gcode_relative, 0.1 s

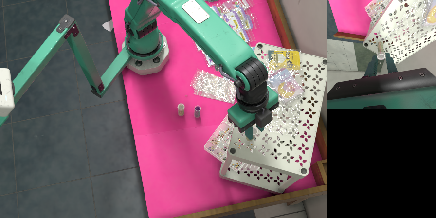R 490 -187 811, 27 -10 -96, 36 93 0, 24. Camera 511 -547 1786, -23 27 -93, 83 55 -4

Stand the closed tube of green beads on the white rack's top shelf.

G91 G1 X-0.6 Y-0.1 Z-2.5 A0.0 B0.0 C0.0 S17.9
